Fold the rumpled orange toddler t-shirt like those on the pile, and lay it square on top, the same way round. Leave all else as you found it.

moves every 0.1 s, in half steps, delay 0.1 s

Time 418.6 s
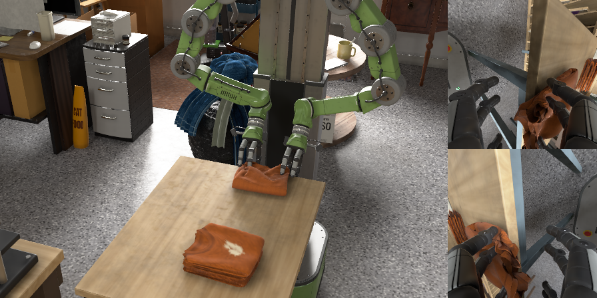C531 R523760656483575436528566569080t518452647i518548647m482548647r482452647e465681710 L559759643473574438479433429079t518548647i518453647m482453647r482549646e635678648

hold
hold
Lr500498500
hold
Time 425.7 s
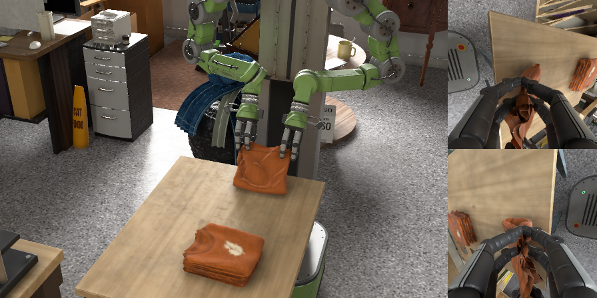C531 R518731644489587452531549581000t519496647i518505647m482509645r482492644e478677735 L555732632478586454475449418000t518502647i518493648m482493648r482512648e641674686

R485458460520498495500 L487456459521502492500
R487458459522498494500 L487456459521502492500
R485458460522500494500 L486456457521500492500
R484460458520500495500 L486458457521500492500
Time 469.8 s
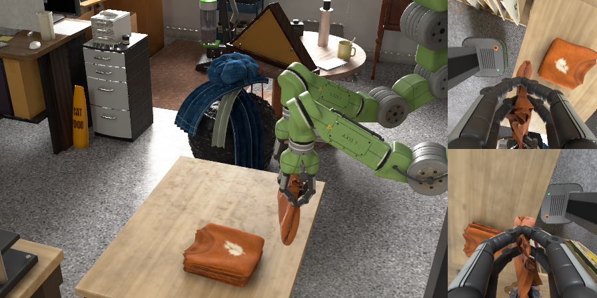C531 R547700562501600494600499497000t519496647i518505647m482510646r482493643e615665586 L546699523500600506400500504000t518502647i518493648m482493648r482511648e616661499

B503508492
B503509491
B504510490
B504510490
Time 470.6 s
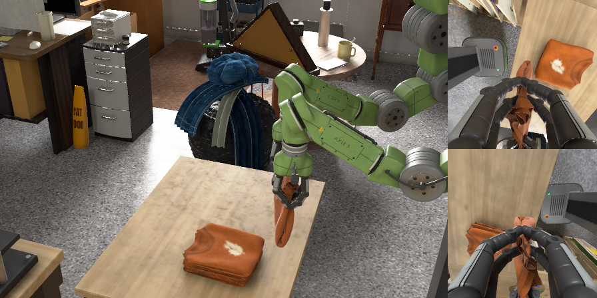C531 R545700560501600494600499492000t519496647i518505647m482510646r482493643e614665581 L542699521500600506400500508000t518502647i518493648m482493648r482511648e611661493

B503509491
B503508492
B503507493
B502506494
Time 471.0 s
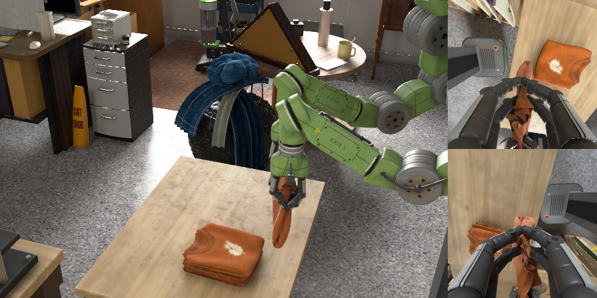C531 R544700558501600494599499489000t519496647i518505647m482510646r482493643e614665578 L540699520500600506401500511000t518502647i518493648m482493648r482511648e608661491

B502505495
B501504497
B501502498
B500501499
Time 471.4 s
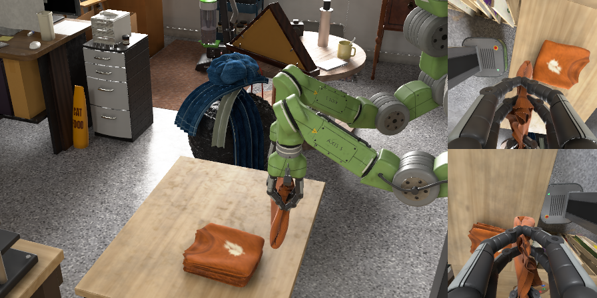C531 R543700558501600494599499488000t519496647i518505647m482510646r482493643e613665576 L538699520500600506401500513000t518502647i518493648m482493648r482511648e606661489

B503508492
B508521480
B514535467
B517542461
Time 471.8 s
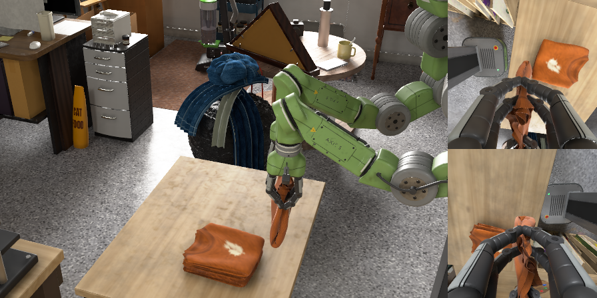C531 R543700559500600494599499485000t519496647i518505647m482510646r482493643e613665574 L537698521500600505401499515000t518502647i518493648m482493648r482511648e603661487

B516541462
B512531470
B506516484
hold
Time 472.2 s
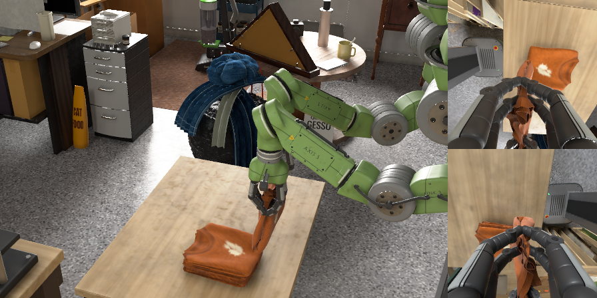C531 R536700551500600495597498475000t519496647i518505647m482510646r482493643e609665562 L526699514502600507403500526000t518502647i518493648m482493648r482511648e591661477

hold
hold
hold
hold
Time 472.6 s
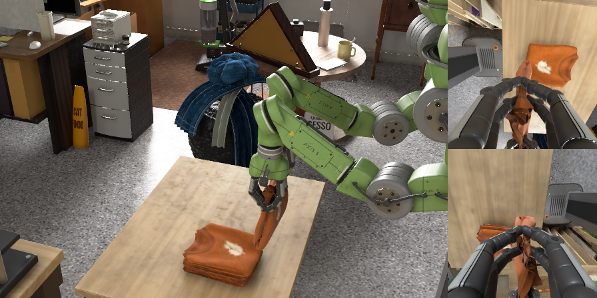C531 R538700555499600494596499474000t519496647i518505647m482510646r482493643e609665562 L528698518501600505404499527000t518502647i518493648m482493648r482511648e590661476

hold
hold
hold
hold
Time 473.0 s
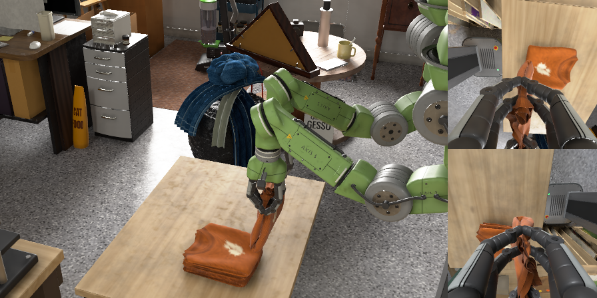C531 R536700552500600494597499474000t519496647i518505647m482510646r482493643e609665562 L526699515501600506404500526000t518502647i518493648m482493648r482511648e590661476

hold
hold
hold
hold
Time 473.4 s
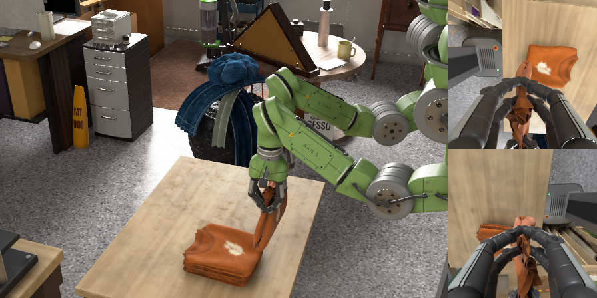C531 R537700554500600494597499474000t519496647i518505647m482510646r482493643e609665562 L527699516501600506404499526000t518502647i518493648m482493648r482511648e590661476

hold
hold
hold
hold
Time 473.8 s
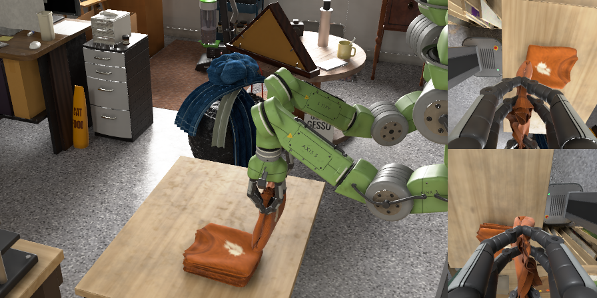C531 R537700553500600494597499474000t519496647i518505647m482510646r482493643e609665562 L527699516501600506404500526000t518502647i518493648m482493648r482511648e590661476

hold
hold
hold
hold
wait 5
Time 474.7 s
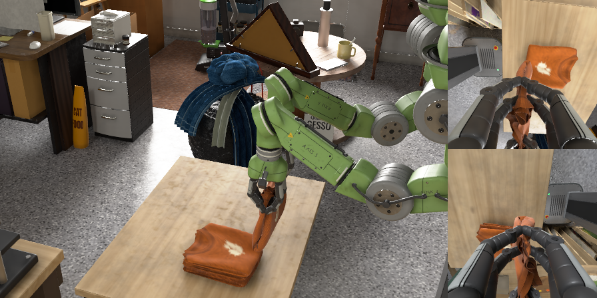C531 R537700553500600494597499474000t519496647i518505647m482510646r482493643e609665562 L527699516501600506404500526000t518502647i518493648m482493648r482511648e590661476

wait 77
R502498499
R502498492 L502500492
R500498484 L501502483
R499500479500498500500 L501502478500498500500
R500500477e495496496 L503500477
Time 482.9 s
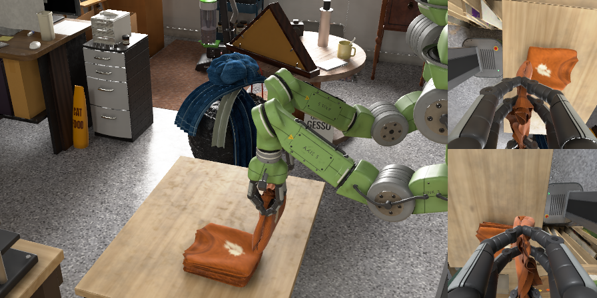C531 R536700551500600494597499474000t519496647i518505647m482510646r482493643e609665561 L527699514501600506404500526000t518502647i518493648m482493648r482511648e590662476

R500502477e497496495 L502500476
R497502476e495496496 L500500477
R497502476500498500500e496498493 L498500478500498500500
R497500476e497496495 L498502478
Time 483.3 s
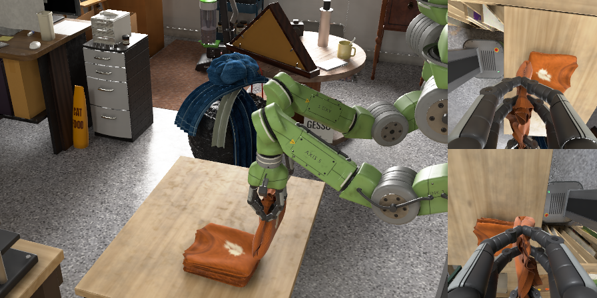C531 R536701546500600494597499475000t519496647i518505647m482510646r482493643e608665560 L526699509501600506403500525000t518502647i518493648m482493648r482511648e592662474

R498502478e497498495 L498506478
R498506478498498501500e497500495 L495508477
R496514479e498502497 L494514478498498501500
R496522482 L494520478e502506496
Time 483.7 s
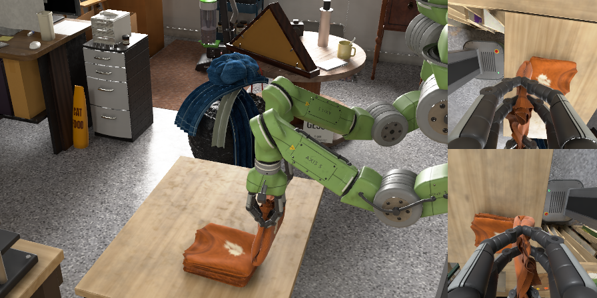C531 R535702541500600494597499477000t519496647i518505647m482510646r482493643e607664559 L525701504501600506403500524000t518502647i518493648m482493648r482511648e593663473

R493524485 L492524484
R491522489501498502500 L492524491500500500500
R484518496 L485520498500498500500
R475514506500500500500 L475516506499498498500
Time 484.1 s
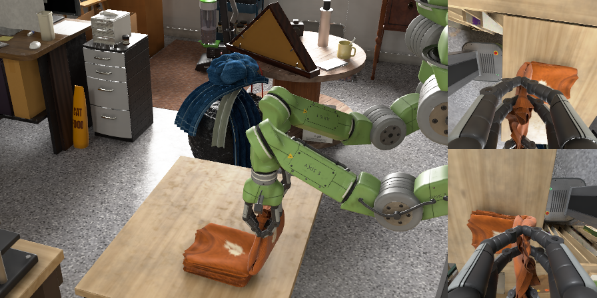C531 R533707538500600494597499478000t519496647i518505647m482510646r482493643e606666558 L523706501501600506403500523000t518502647i518493648m482493648r482511648e592665472

R469512510499500498500 L469514510499500498500
R464514510498500497500 L464514510499502498500
R464514510 L466516509499500498500
R469516510499500498500 L469514510501500497500
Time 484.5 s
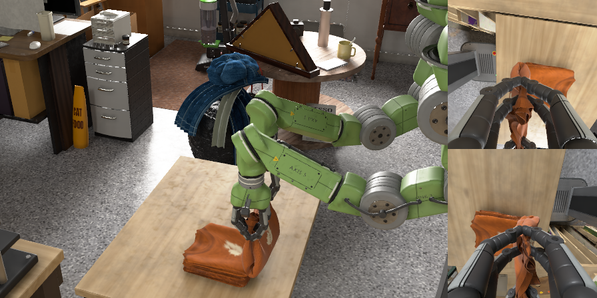C531 R525710540502600494597496478000t519496647i518505647m482510646r482493643e599666557 L516710503503600505403502523000t518502647i518493648m482493648r482511648e586666474

R473516509498500497500 L472514508500500496500
R473516509498500497500 L471514506
R471516510498500497500 L471516506498500497500
R473518509500500496500 L471518506498502497500
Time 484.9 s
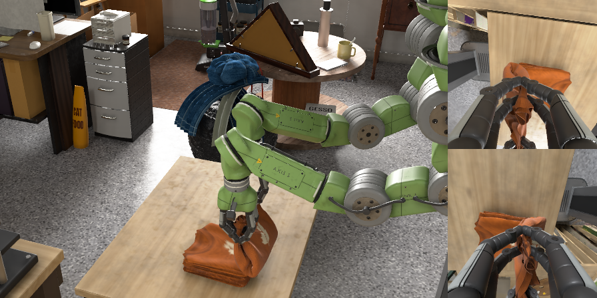C531 R519714542505600493597493478000t519496647i518505647m482510646r482493643e592665557 L509713505507600504403506523000t518502647i518493648m482493648r482511648e578665477

R474518507 L472518508500502496500
R475520506499500498500 L476518507501500497500
R477520505498500497500 L478518506499500498500
R477520505498500497500 L480518505499500498500
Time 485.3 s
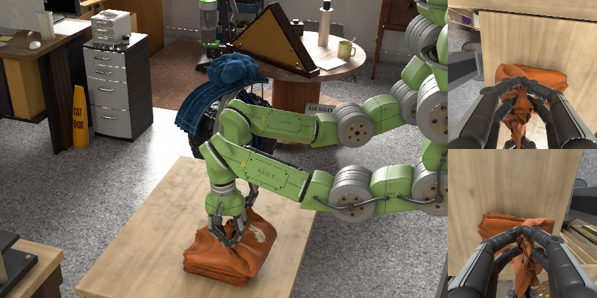C531 R513719543509599492597490478000t519496647i518505647m482510646r482493643e585664557 L503718506510599504403509523000t518502647i518493648m482493648r482511648e571665479

R480522505499500498500r500529482 L480520505499500498500
R480524505499500498500 L480522505500500496500
R480520505499500498500 L481520507
R480516505501500497500 L483518506499500498500
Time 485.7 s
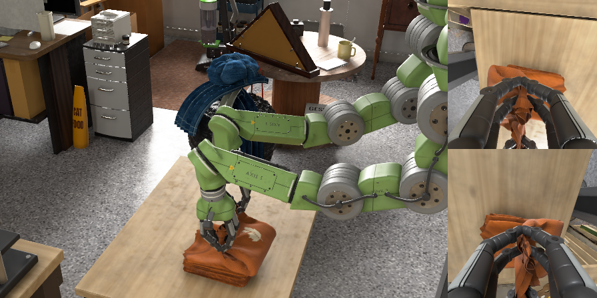C531 R508724544512599491597487478000t519496647i518505647m482510646r482493643e579663558 L498722507514599503404513523000t518502647i518493648m482493648r482511648e565665481

R484516505499500498500 L484518505499500498500
R485516507499500498500 L485518507
R489516505499500498500 L489518505499500498500
R489514502499500498500 L490516503
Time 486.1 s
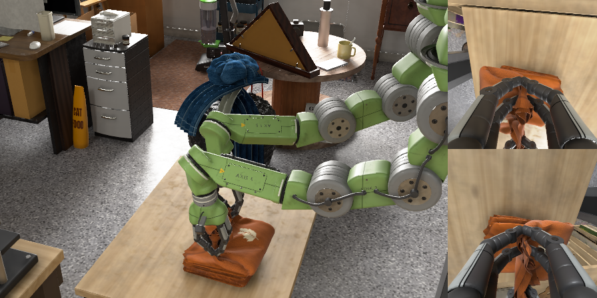C531 R504727545514599491596484479000t519496647i518505647m482510646r482493643e574661558 L495727508515599502404515523000t518502647i518493648m482493648r482511648e560664483

R489514502499500498500 L489514502499500498500
R490512503499500498500 L488514503
R492512502499500498500 L489512502501502497500
R494510501 L492510502
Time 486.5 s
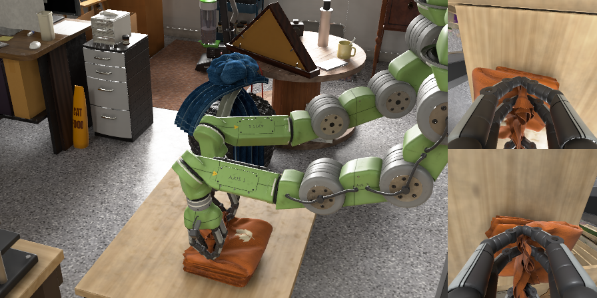C531 R502731546516598490596482479000t519496647i518505647m482510646r482493643e569659558 L492731509517598502404517523000t518502647i518493648m482493648r482511648e555663484

R496504500500500500500 L498504501500500500500
hold
hold
hold
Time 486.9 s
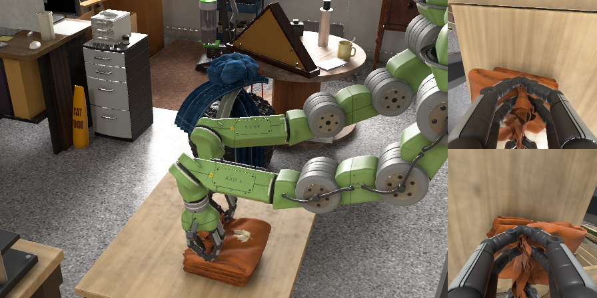C531 R500732546517598490596482479000t519496647i518505647m482510646r482493643e567657558 L491732509518598502404517523000t518502647i518493648m482493648r482511648e554663484

hold
hold
hold
hold
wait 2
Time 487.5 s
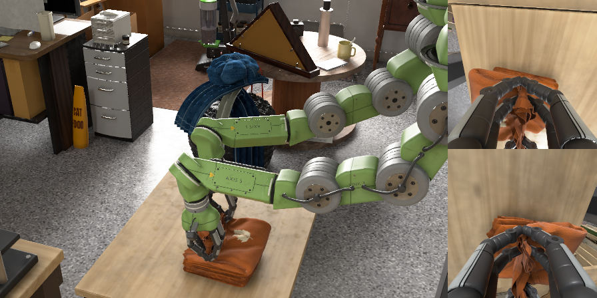C531 R500732546516598490596482479000t519496647i518505647m482510646r482493643e567657558 L491732509518598502404517523000t518502647i518493648m482493648r482511648e554663484

hold
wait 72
R501502502 L500502500
R498508501 L498506501
R494512501 L494512501
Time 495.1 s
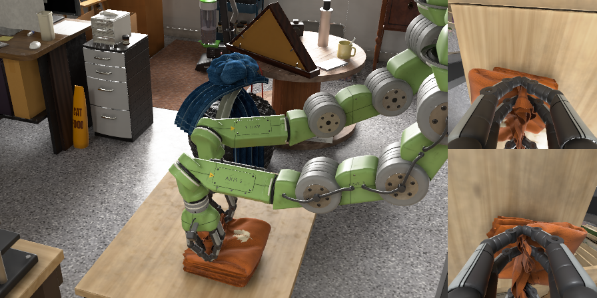C531 R500732546516598490596482479000t519496647i518505647m482510646r482493643e567657558 L491732509518598502404517523000t518502647i518493648m482493648r482511648e554663484

R492514502499500498500 L492514502499500498500
R489512505 L489514502
R488510503 L487514501
R489508502500500500500 L488512500500500500500
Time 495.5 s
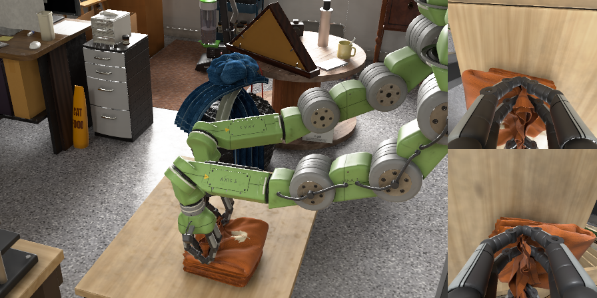C531 R498735546517598490596481479000t519496647i518505647m482510646r482493643e563654558 L489735510519598501405518524000t518502647i518493648m482493648r482511648e550662485

R492508502 L493510500
L497510499
L497510499
hold
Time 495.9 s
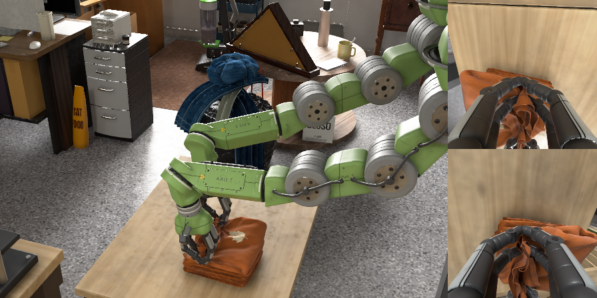C531 R496736547518598489596480479000t519496647i518505647m482510646r482493643e558650558 L487735510520598502405519524000t518502647i518493648m482493648r482511648e547660486

hold
hold
R500502500502500499500
hold
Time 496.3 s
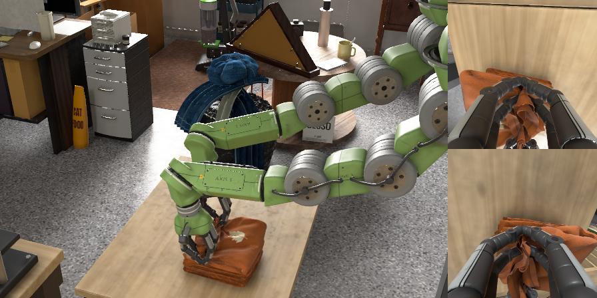C531 R496737547518598489596480479000t519496647i518505647m482510646r482493643e558650558 L487735510520598502405519524000t518502647i518493648m482493648r482511648e547659486

hold
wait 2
L502508499
hold
hold
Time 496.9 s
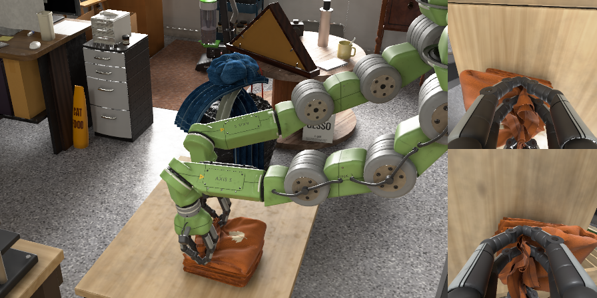C531 R496737547518598490596480479000t519496647i518505647m482510646r482493643e557649558 L487735510520598502405519524000t518502647i518493648m482493647r482511648e547660486

hold
R503500501
hold
hold
hold
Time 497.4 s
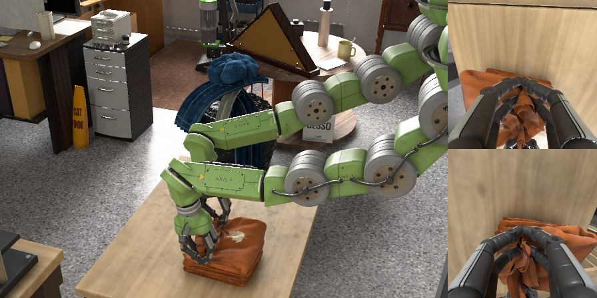C531 R496736547518598490596480479000t519496647i518505647m482510646r482493643e558649558 L487735510520598502405519524000t518502647i518493648m482493647r482511648e547660486

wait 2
R498500501501500502500i500461472 L497506499
R492498502500502504500t500521487i500468479m500471483r500524487 L493504500499498505500t500479487i500533479m500533479r500465479
R489498505501502506500t500504495i500490492m500488494r500507497 L487504501501498509500t500495495i500513491m500514492r500484491
R485498507502500508500t500497499i500502498m500497500r500499502 L485504502502500511500t500502499i500502498m500503498r500493497
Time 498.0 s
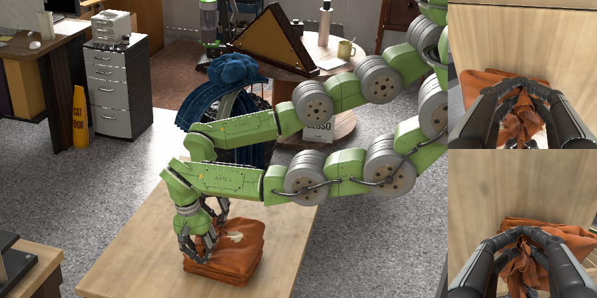C531 R495736547517598490596481479000t519496647i518505647m482510646r482493643e558649558 L486735510519598502405518524000t518503647i518493648m482493648r482511648e547659486

R484496505503500510500t500491500i500510500m500504501r500492503 L483502503502500511500t500509500i500494499m500496499r500501498
R484494505502502511500t500495501i500506501m500501501r500494503 L484498505500498512500t500504500i500497500m500500499r500498498
R484492505502502511500t500491501i500510501m500507500r500490502 L484496505500498512500t500508500i500493500m500497498r500504498
R481488507502500511500t500497500i500504500m500503499r500497500 L484492505502498511500t500503500i500496500m500500498r500502499
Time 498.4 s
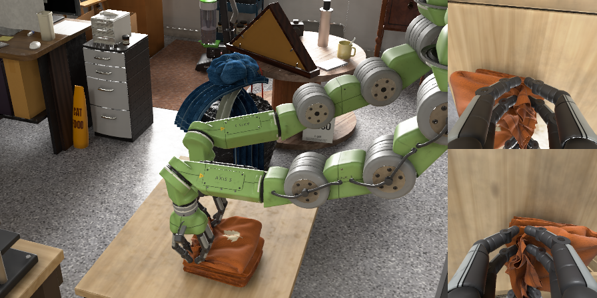C531 R491736548510599491597488478008t519488647i518512646m482514647r482486647e559651558 L482735511512599503403511523004t518510646i518490646m482486647r482512647e547661486

R481486507503500510500t500493500i500508500m500508499r500494500 L483488506502500511500t500508500i500492500m500494498r500508499
R483482506503500510500t500498500i500502500m500501500r500500499 L481482507502500511500t500503500i500496500m500496499r500504500
R489474505502500511500t500494500i500507500m500505500r500495500 L487474506502500511500t500508500i500492500m500492500r500507500
R497466507501500509500t500490500i500511500m500509500r500490500 L492464502503498510500t500511500i500489500m500490501r500510501
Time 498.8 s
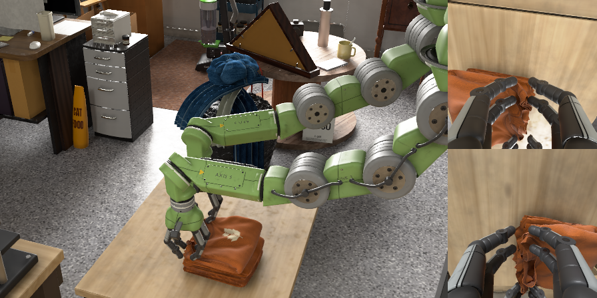C531 R486733549503600493597496478020t519482647i518518647m482519647r482482647e559651558 L477733512505600504403504523018t518517646i518483646m482481645r482518646e548661486

R506458506501502506500t500485500i500515500m500514500r500485500 L500456500501498506500t500515500i500484500m500486501r500515501
R510448501t500483500i500517500m500517500r500482500 L504450500t500517500i500482500m500484501r500517500
R512444497t500483500i500518500m500518500r500482500 L511444498t500517500i500482500m500482500r500518500
R514440496t500486500i500516500m500516500r500484500 L511440495t500515500i500484500m500484500r500516500
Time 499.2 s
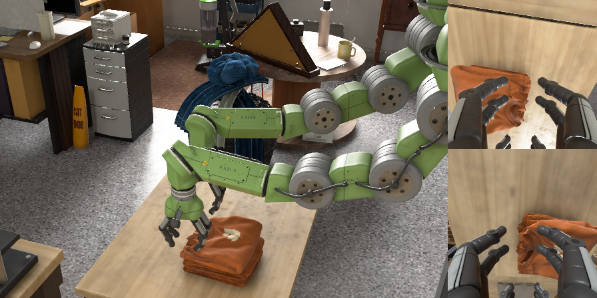C531 R486724550499600494597500477055t519464647i518535647m482535647r482465647e564655559 L477723512501600505403500522054t518536646i518465647m482465647r482535647e550661485

R517436494 L515436493
R518434491 L519432493
R519438493 L519436493
R517446494 L517444494
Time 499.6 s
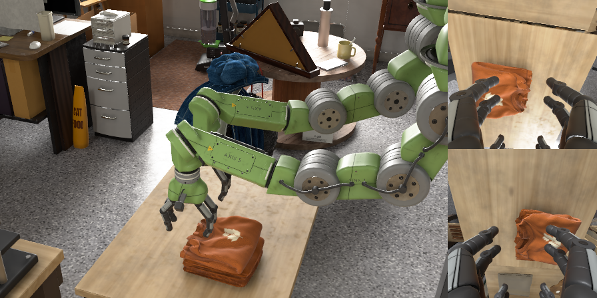C531 R489710548498600494597500477079t519453647i518548647m482548647r482452647e567655558 L479710511500600505403499522079t518547646i518453647m482453646r482547647e553658484

R514458496 L517458497
R510470497 L513472499
L507486500
R503494501
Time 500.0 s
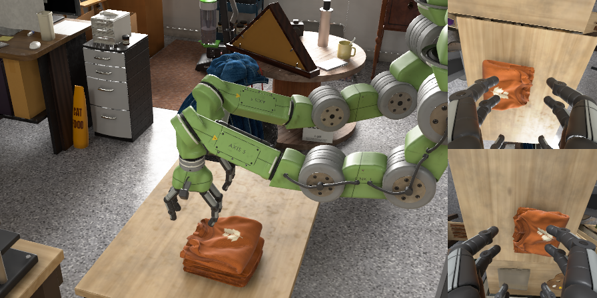C531 R491703548499600494597500477079t519453647i518548647m482548647r482452647e568653558 L482702510501600505403499522079t518548646i518452647m482452646r482547647e554655484

hold
R503498501
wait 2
R504498500 L504498500
R506498499
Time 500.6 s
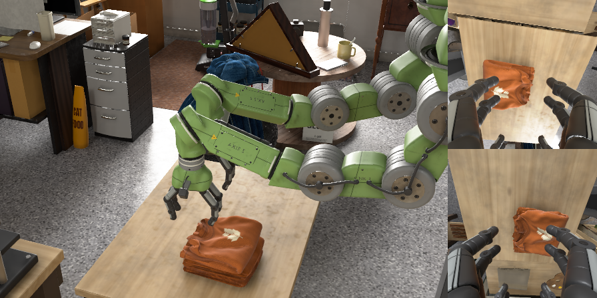C531 R491703548499600494597499477079t519453647i518548647m482548647r482452647e568652558 L482702510501600505403500522079t518548646i518452647m482452646r482547647e554654484

hold
hold
hold
R509498499t500499500i500501500m500501500 L510498501t500501500i500499500m500499500r500501500
R518498499t500497500i500503500m500503500r500497500 L518498499501500502500t500502500i500498500m500498500r500502500
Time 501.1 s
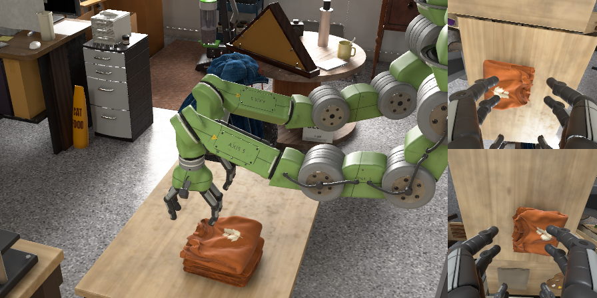C531 R491702547499600494597499477079t519453647i518548647m482548647r482452647e568652558 L482702510501600505403500522079t518548646i518452647m482452646r482547647e554654484

R529498498501500502500t500497500 L528498497502500503500t500503500i500497500m500497500r500503500
R542498496500500504500t500497500 L540498492500500504500
R555496494501500506500t500495500i500505500m500505500r500495500 L553498491500500504500t500505500i500495500m500495500r500505500
R566496493501500506500t500498500i500502500m500502500r500498500 L564498489500502504500t500502500i500498500m500498500r500502500
